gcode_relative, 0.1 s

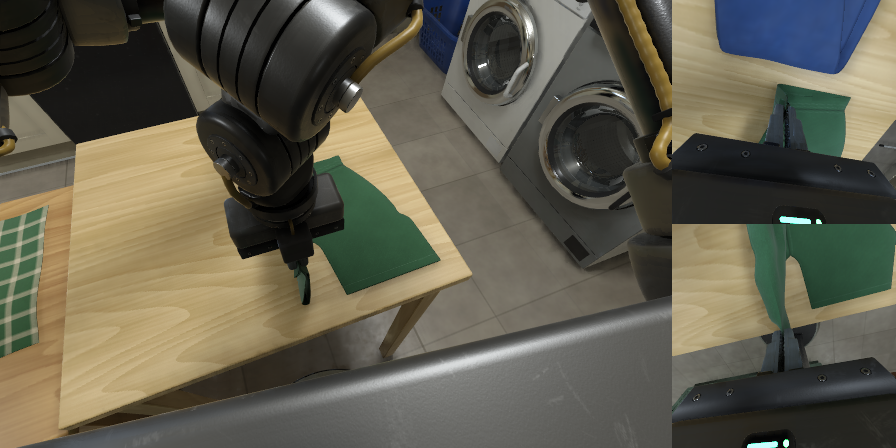R 311 -4 151, -1 0 -100, 12 -99 0, 4. L 571 -3 82, 0 0 -100, 11 -99 0, 4. Base. Head -12 58. Camera 117 -14 531, 52 -11 -85, -21 -98 0

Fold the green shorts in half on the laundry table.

T1 G91 G1 X-2.7 Y5.4 Z-0.5 A0.5 B0.0 C1.4 S1.1
T2 G91 G1 X-2.8 Y10.4 Z0.2 A0.0 B0.1 C1.3 S1.4
M100 (base) 2.8 0.0 -1.0
